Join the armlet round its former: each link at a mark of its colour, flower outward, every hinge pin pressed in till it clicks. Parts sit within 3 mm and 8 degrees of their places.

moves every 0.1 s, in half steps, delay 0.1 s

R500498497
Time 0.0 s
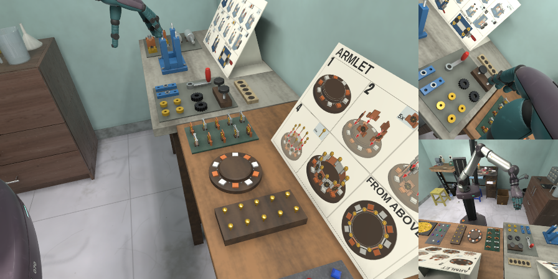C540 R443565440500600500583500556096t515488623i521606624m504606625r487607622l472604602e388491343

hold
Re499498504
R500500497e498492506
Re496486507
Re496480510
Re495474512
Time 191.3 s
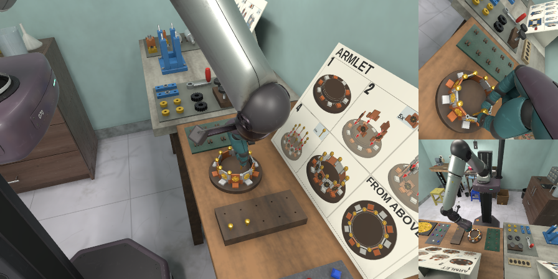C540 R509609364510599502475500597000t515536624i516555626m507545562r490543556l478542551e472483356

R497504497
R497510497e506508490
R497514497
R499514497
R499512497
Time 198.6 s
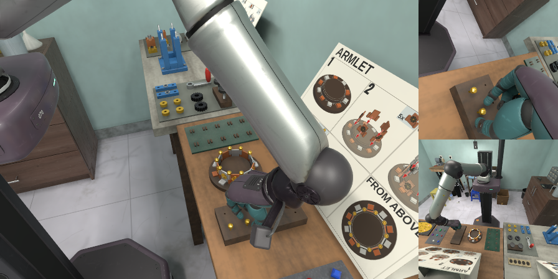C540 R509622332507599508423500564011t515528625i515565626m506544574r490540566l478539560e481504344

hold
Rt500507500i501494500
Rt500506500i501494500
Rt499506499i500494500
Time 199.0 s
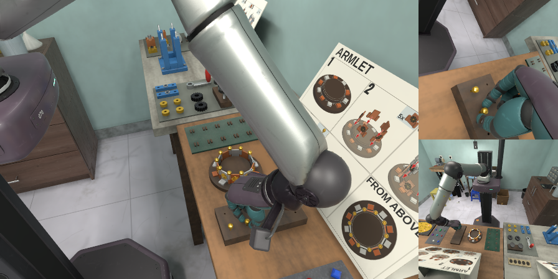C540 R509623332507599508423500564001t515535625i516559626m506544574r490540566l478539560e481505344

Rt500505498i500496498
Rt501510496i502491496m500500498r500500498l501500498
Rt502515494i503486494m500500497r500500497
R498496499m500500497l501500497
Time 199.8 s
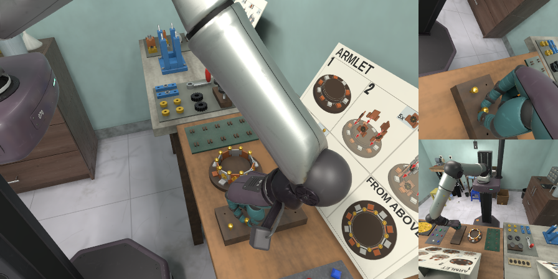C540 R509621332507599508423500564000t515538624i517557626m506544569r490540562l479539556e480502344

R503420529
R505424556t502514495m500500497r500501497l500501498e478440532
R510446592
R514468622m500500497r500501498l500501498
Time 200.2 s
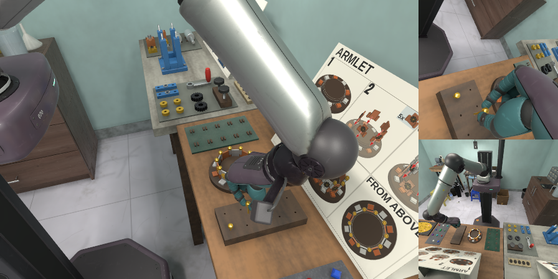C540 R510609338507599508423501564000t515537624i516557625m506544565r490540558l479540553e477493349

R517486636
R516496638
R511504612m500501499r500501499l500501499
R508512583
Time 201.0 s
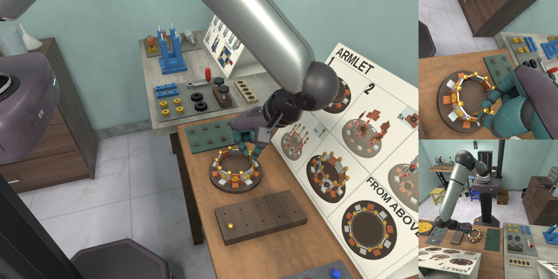C540 R514609367507599508423500564000t515537624i516557625m506545563r490543556l478542551e476493363

hold
hold
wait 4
R499498497
hold
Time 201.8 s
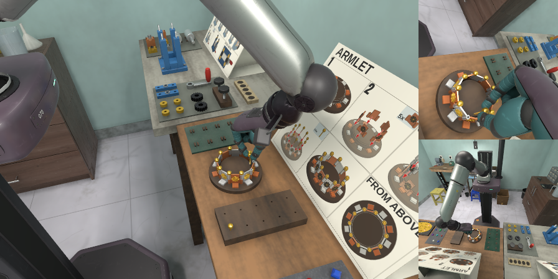C540 R514610367507599508423500564000t515537624i516557625m506545563r490543556l478542551e476494363

hold
R500504496
R500510494
R500514494
R502514494
R501512496
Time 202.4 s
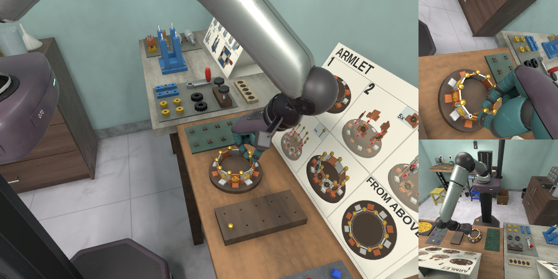C540 R514611366507599508423500564000t515537624i516557625m506545563r490543556l478542551e477495362

R499510497
R498508499
R498508499
R498506499
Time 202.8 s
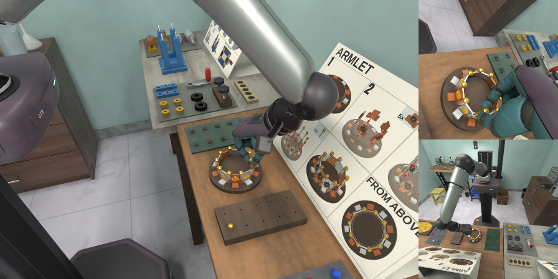C540 R515613366507599508423500564000t515537624i516557625m506545563r490543556l478542551e478497362

R498504499
R498502499
hold
hold
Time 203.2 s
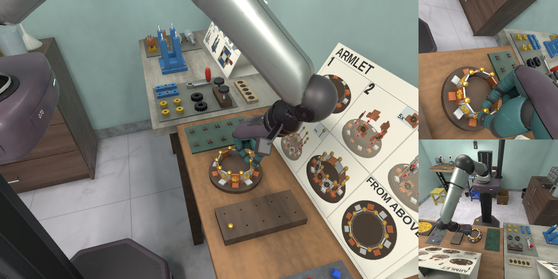C540 R515614366507599508423500564000t515537624i516557625m506545563r490543556l478542551e478497362

R498504499
hold
R498504499
hold
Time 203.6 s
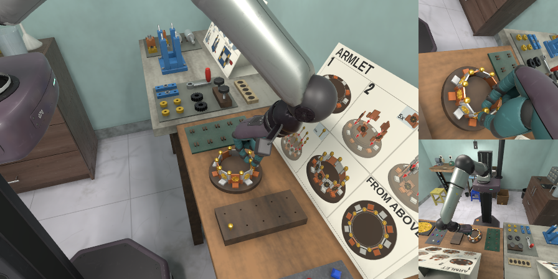C540 R515614366507599508423500564000t515538624i516557625m506545563r490543556l478542551e478497362

hold
R498496499e500498494
R498490499
R498484499
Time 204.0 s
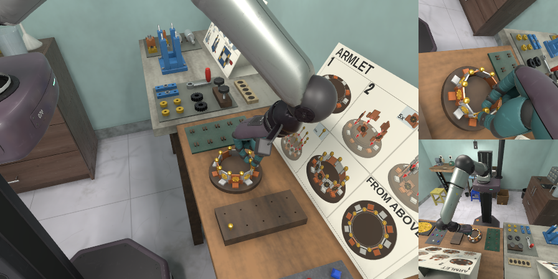C540 R515614366507599508423500564000t515537624i516557625m506545563r490543556l478542551e478497362

R497480501
R497480503
R496482505
R496486505
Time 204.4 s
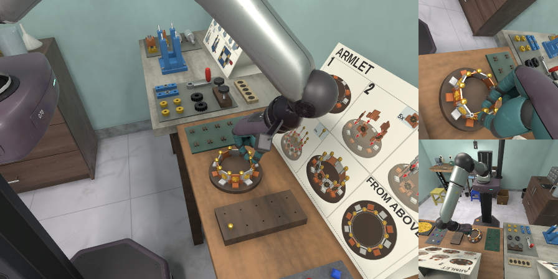C540 R514611367507599508423500564000t515537624i516557625m506545563r490543556l478542551e477494362

hold
hold
hold
hold
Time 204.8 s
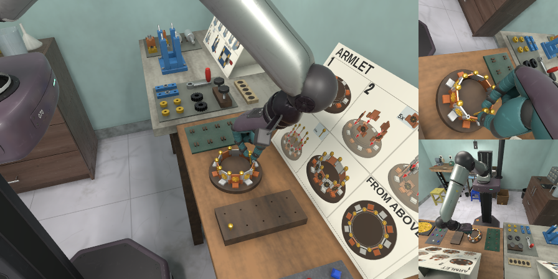C540 R514610367507599508423500564000t515537624i516557625m506545563r490543556l478542551e476494362

R499504497
R500510496
R500514494
R500514496t503514496
R501512496
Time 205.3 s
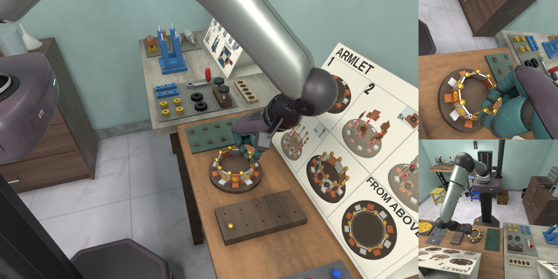C540 R514612367507599508423500564000t515537624i516557625m506545563r490543556l478542551e477495362

R499510497
R498510499
R498508499
R498506499
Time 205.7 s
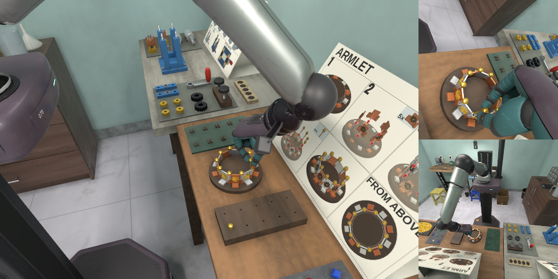C540 R515614366507599508423500564000t516537625i516557625m506545563r490543556l478542551e478497362

R498504499
R498504499
hold
hold
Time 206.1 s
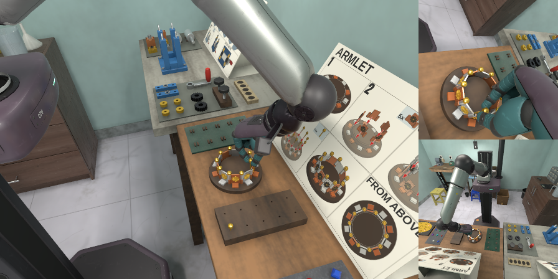C540 R515614367507599508423500564000t516537625i516556625m506545563r490543556l478542551e478497362

R498498499
R498494499
R498488499
R497482501
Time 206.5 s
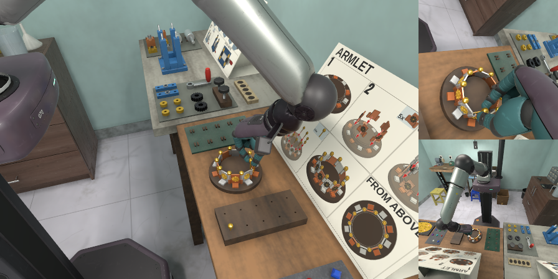C540 R515613367507599508423500564000t516537625i516556625m506545563r490543556l478542551e478497362

R497480501
R497482503
R497486503
R497490501
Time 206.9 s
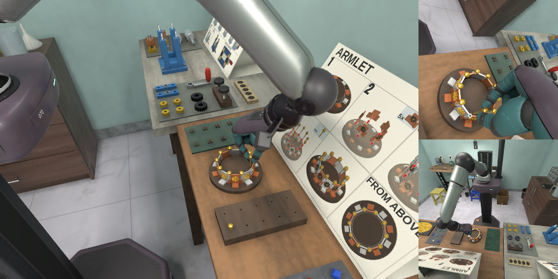C540 R514611367507599508423500564000t516537625i516556625m506545563r490543556l478542551e477494363

hold
hold
hold
R499504497t501515495
R501508496
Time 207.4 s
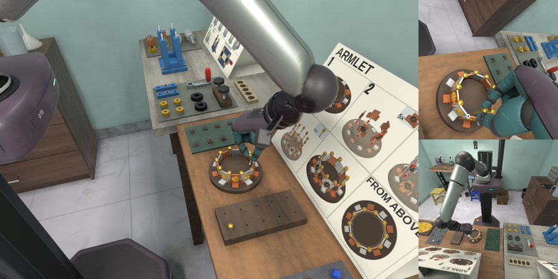C540 R514610367507599508423500564000t516537625i516556625m506545563r490543556l478542551e477494363

R502512494
R502512494
R501510496
R499508497
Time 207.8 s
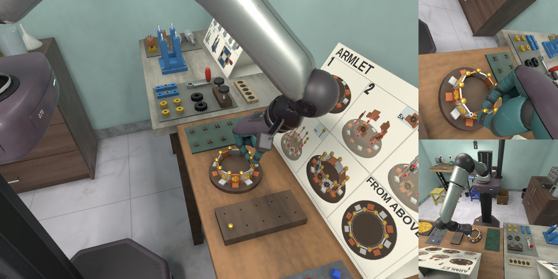C540 R515612366507599508423500564000t516537625i516556625m506545563r490543556l478542551e477496362

R498508499
R498508499
R498506499
R498504499
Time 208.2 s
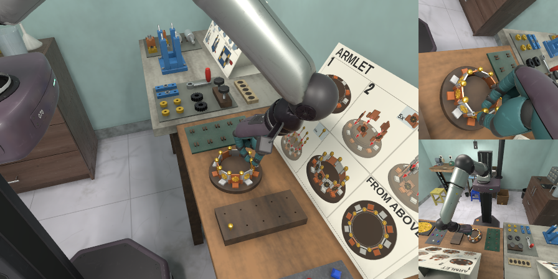C540 R515614366507599508423500564000t516537625i516556625m506545563r490543556l478542551e478497362

R498502499
hold
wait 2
R498504499
R496508499
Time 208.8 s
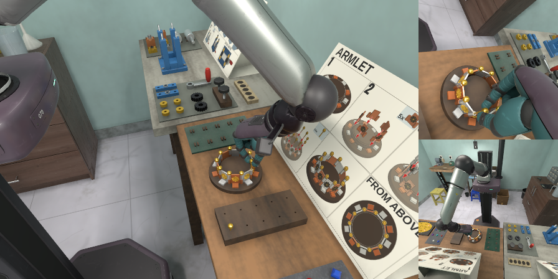C540 R515614366507599508423500564000t516537625i516556625m506545563r490543556l478542551e478497362

R497512497
R497514497
R499514497
R498512499t501511496i502489496
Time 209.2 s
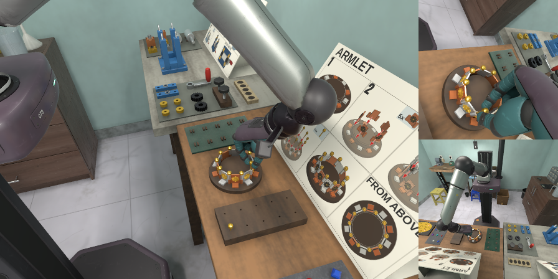C540 R515616366507599508423500564000t516537625i516556625m506545563r490543556l478542551e479499362

R498508499t500504499i500496499
Rt500499500i500501500
Rt500497500i499503500
Rt500495500i499505500
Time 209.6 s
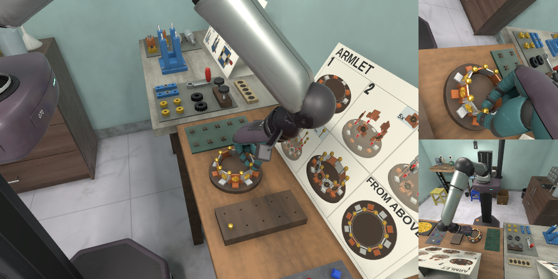C540 R515617366507599508423500564001t515535625i516558625m506545563r490543556l478542551e479500362

Rt500492500i499508500m500498504r500498504l501498502
Rt500494500i500505500m500499504l500499503
Rt500498500i500502500m500499507r500498507l500498506
Rm500500504r500500504
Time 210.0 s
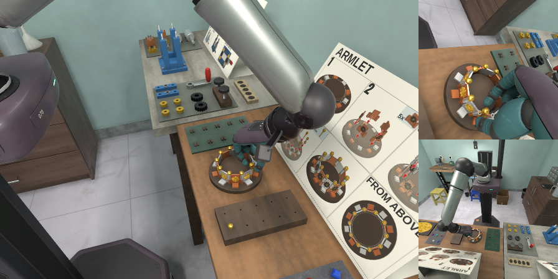C540 R515617366507599508423500564011t515528625i515565625m506544566r490541559l478540554e479500362

R498494499r500500504l500500502
R498490499m500500502l501500502
R495480502r500500502
R491474505m500500502
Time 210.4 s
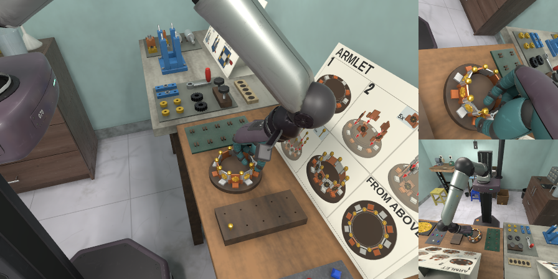C540 R515617366507599508423500564010t515529625i515565625m507543571r490541564l479539558e478499362

R487474510m500500502r500499501l500500501
R482480512m500500502l500500501e492478503
R481486514m500500502e492482503
R482494512499500502500
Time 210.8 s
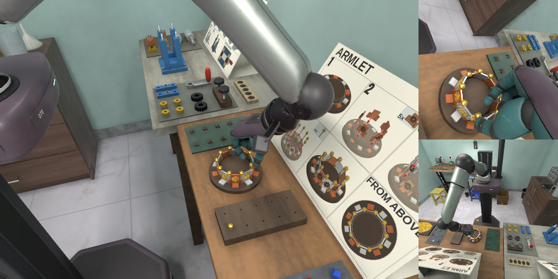C540 R513613368507599508423500564010t515529625i515565625m507543573r490540566l479539559e477495363

R488500508
R494504504
R496510500
R498514499
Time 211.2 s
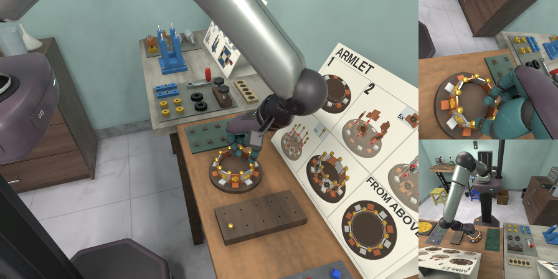C540 R511613369507599508423500564010t515529625i515565625m507543574r490540566l479539559e477495364

R498516499
R498518499
R498522499t500500499
R498524499
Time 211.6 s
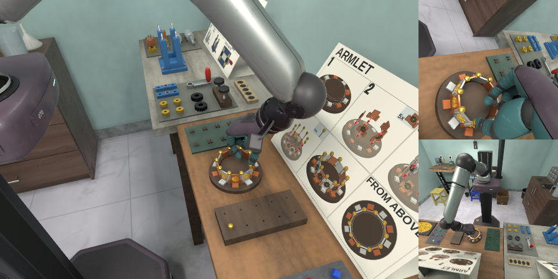C540 R512615369507599507423501564010t515529625i515565625m507543574r490540566l479539559e477496364

hold
hold
hold
Rt500500501
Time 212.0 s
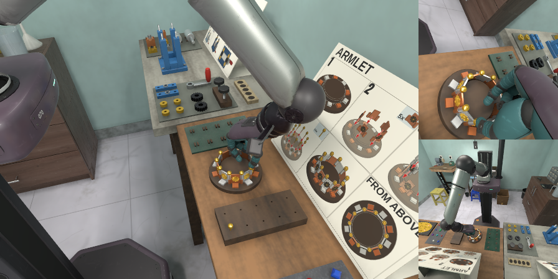C540 R512617369507599507423501564010t515529624i515565625m507543574r490540566l479539559e478497364

hold
hold
hold
R497498501
R495488496502498501500
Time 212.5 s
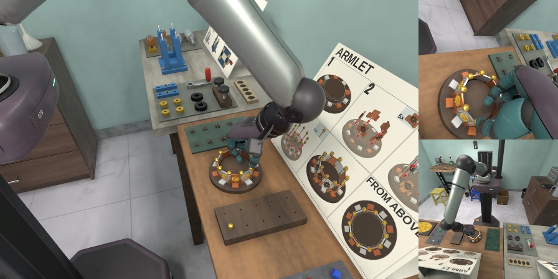C540 R512617369507599507423501564011t515529624i515565625m507543574r490540566l479539559e478497364

R491474479502490501500
R486464454502478501500
R476470410502460501500
R465484372500444500500e504504489
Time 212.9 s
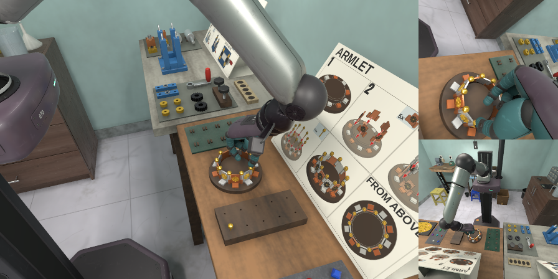C540 R510613365506599509419500558010t515529625i515565625m507543574r490540566l479539559e477494362

R459494345500430500500e508524512
R455500339500426500500e509540536
R462510360501434503500e510550539
R469520390499448502500e511552532
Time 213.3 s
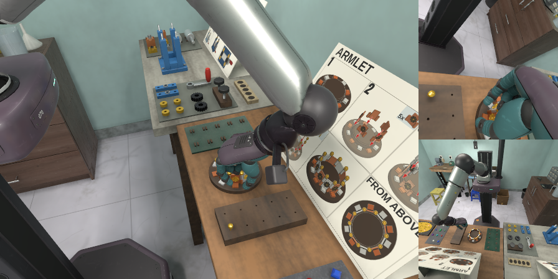C540 R504612342503599511403500525010t515529625i515565625m507543574r490540566l479539559e478499365

R481526430499466502500e512554524
R489526463e507542520
R495520485e506532513
R496510494
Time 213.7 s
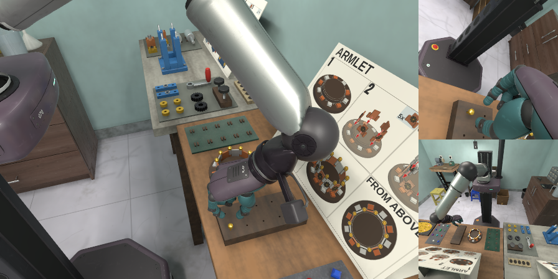C540 R501616330500599512400499507010t515529625i515565625m507543574r490540566l479539559e479506368

hold
hold
R498500499
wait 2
R498508499
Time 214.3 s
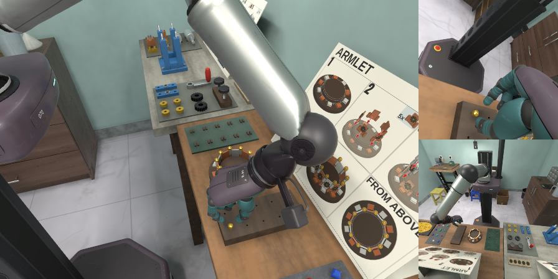C540 R501617330500599511400499506010t515529625i515565625m507543574r490540566l479539559e480506368

R498516499498500499500
R498522499
R501522498
R501520498
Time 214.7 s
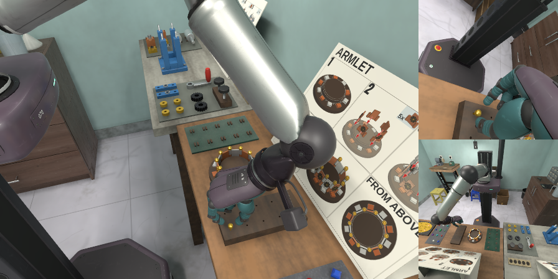C540 R500620330500599510400499506010t515529625i515565625m507543574r490540566l479539559e480509368

R499516497
R498510499
R498506499t500506500i500495500
hold
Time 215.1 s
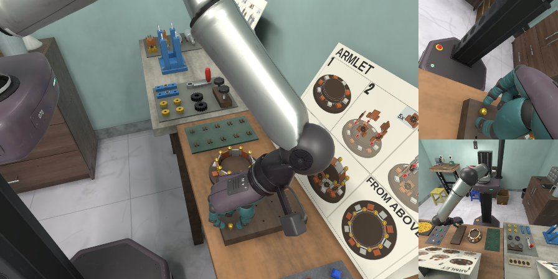C540 R501622330500599510400500506010t515529625i515565626m507543574r490540566l479539559e481510368

Rt500506500i500494500
Rt500505500i501494500
Rt500505500i501494500
Rt500503499i500497499
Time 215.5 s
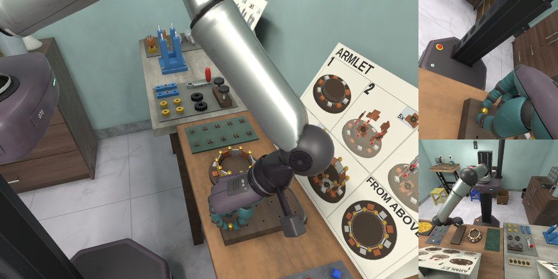C540 R501623330500599510400500506000t515536625i516558626m507543574r490540566l479539559e481511368

Rt501508497i501492497m500500499r500500499l500500499
Rt501513495i502487495m500500497r500500497l500500497
R498498499t502515494i503486494l501500497
R498488499i503485494m500500497r500500497
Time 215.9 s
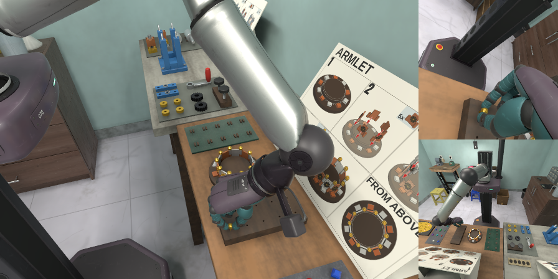C540 R501623330500599510400500506000t515537624i516557626m507544572r491540564l479539557e481511368

R499474502m500500497r500500497l501501498
R500444506m500500497l500500498
R505420515m500500497r500500497l500500498
R514416545t502514496m500500497l500500498
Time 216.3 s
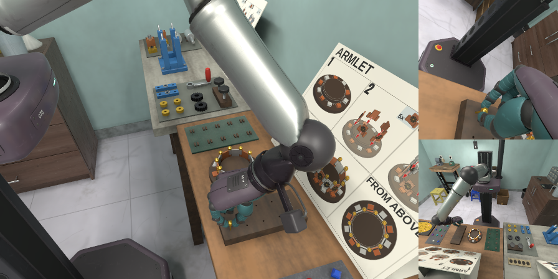C540 R501618330500599510400500506000t515537624i517557625m507544568r491540560l479540555e479505370

R525430577m500500497r499501497l500501498
R541456618
R550478643m500501498l500501498
R555492658
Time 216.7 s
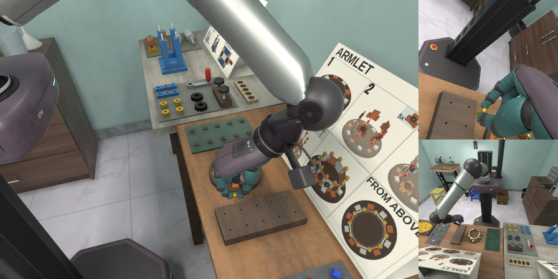C540 R506607343500599510400500506000t515537624i517557625m507544565r490541557l479541552e475501377

R553498657m500501498r500501499l500501499
R544504632
R534510602
R518514561r500502499
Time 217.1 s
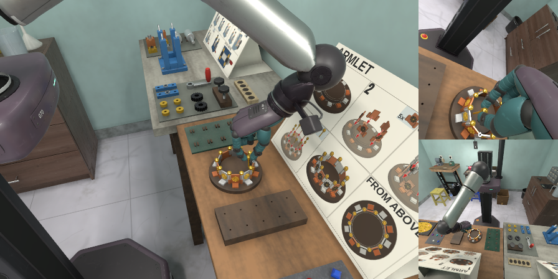C540 R515607367500600510400499506000t515537624i517557625m507545563r490542556l478542551e474505385

R509516532
R502512512
R499506502501500498500
Rt503515495
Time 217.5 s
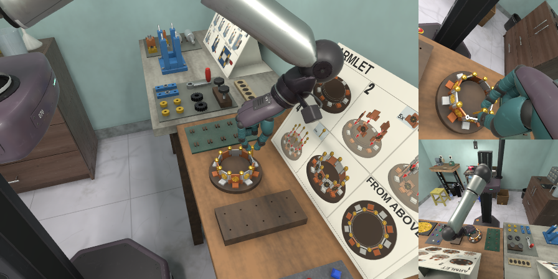C540 R516609373500599510400499506000t515537624i517557625m507545563r490543556l478542551e474508385

hold
hold
R501504498
R503510499
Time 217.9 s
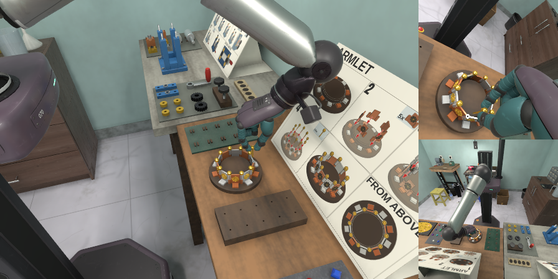C540 R517610373501599510400500506000t515537624i517557625m507545563r490543556l478542551e474508386

R504514500
R503514499
R501512498
R499510497
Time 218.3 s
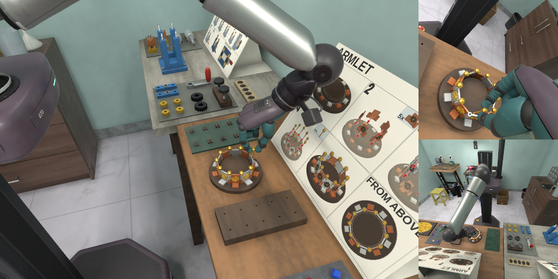C540 R517612373501599510400500506000t515537624i517557625m507545563r490543556l478542551e475510385

R499508497
R499508497
R499506497
R499504497t504515495i501486495
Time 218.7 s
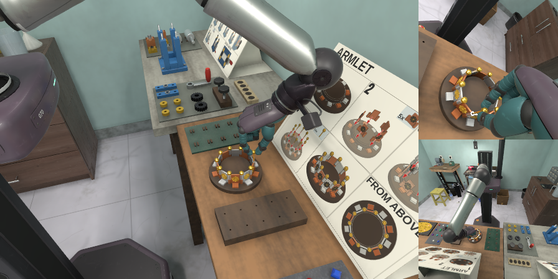C540 R517613373501599510400500506000t515537624i517557625m507545563r490543556l478542551e475511385

hold
hold
R498500499
Rt500513495
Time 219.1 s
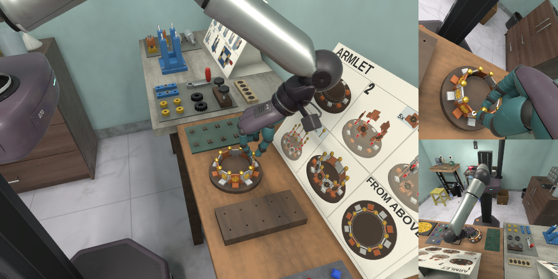C540 R517614373501599510400500506000t518538624i516557626m507545563r490543556l478542551e475511385

hold
hold
R499504497
R499508497
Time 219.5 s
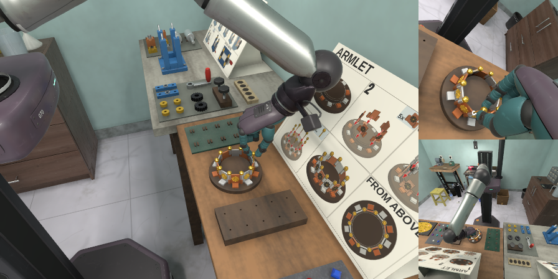C540 R517614373501599510400500506000t518538624i516557626m507545563r490543556l478542551e475511385

R500512496
R499512497
R499512497
R499512497t499510497i502488496
